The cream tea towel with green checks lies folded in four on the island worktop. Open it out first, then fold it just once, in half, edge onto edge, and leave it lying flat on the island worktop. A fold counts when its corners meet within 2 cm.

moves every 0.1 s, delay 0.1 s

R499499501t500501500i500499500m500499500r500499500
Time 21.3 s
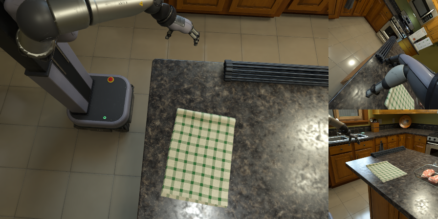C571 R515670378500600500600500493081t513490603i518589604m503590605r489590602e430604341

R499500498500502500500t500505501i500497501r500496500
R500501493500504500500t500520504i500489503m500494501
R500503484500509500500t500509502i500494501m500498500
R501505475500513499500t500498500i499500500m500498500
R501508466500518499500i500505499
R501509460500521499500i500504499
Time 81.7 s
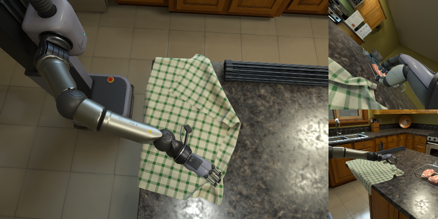C571 R539692264553577464561436453018t513524604i518555605m504555605r489556602e430657311

R489493533503496506500
R493496521
R497497511502499502500
hold
hold
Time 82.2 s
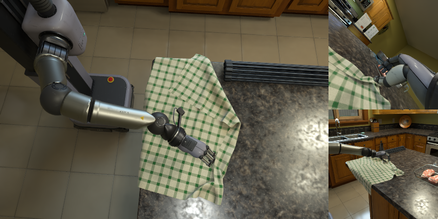C571 R534690277549582470568442454020t512523605i518555605m504555606r489556602e424649312

R499499501
R499499501
Rt502500500i500502501
Rt519509499i501513501m500509502r500502501
Rt537525490i502539495m499527503r499513503
Rt541540476i504556481m500553495r498536499
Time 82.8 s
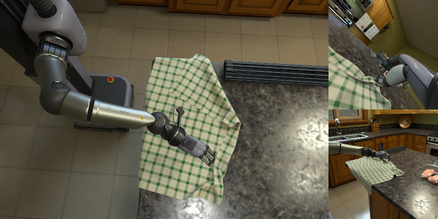C571 R534690277549582471568443454021t516524605i518559606m504557606r489557602e424649312

Rt525549464i504548479m500561481r497557484
Rt500545465i503529481m501544480r497548481
Rt491529477
Rt491514489i500506494m500509492
Rt494505497m500505495r500506494
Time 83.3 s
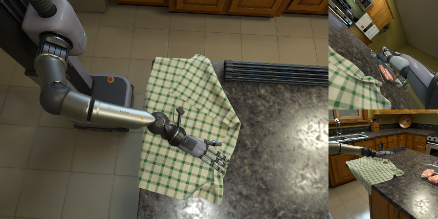C571 R534690277549582471568443454025t553582566i522617585m504623591r486615588e424649312

Ri500502498m500504496r500505495
Re503494506
Re505491509
R498502503500500501500
R494508507501499504500
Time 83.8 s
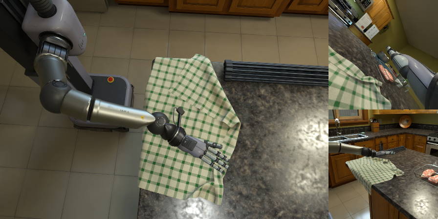C571 R534690277549582471568443454025t546587563i522620582m504629586r485622582e425648313

R488519512504499508500
R482530518506498512500
R477538523508497516500
R475543526509497518500
R477543524508497517500
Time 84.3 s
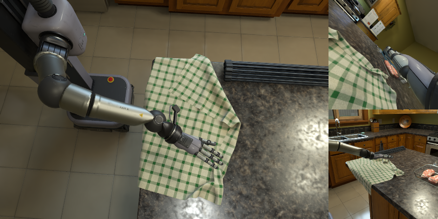C571 R529699282540589477575454452025t546587563i522620582m504629586r485622582e425644316

R482540519506498514500
R490535512505498510500
R500528504
R509521498
R518512493500500501500
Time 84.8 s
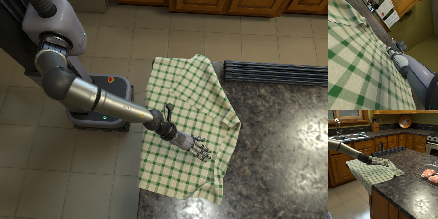C571 R522715289523596486583473452025t546587563i522620582m504629586r485622582e429642320

R524506490500501500500
R528501489
R530499489
R530498488
R530499487
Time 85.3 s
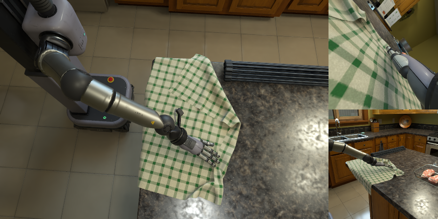C571 R532719285522597487583474451025t546587563i522620582m504629586r485622582e438650321

R529499487
R529498487499501500500
R529498486
R528496487499501499500
R523497490
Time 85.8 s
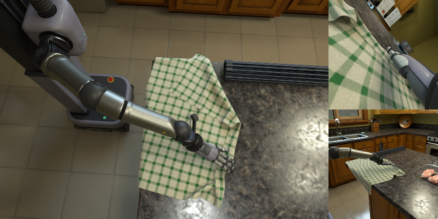C571 R545718280522597486583474451025t546587563i522620582m504629586r485622581e446666321

R512501494e528553532
R503503497e517536523
R498502498500500499500e507519512
Re503507504
hold
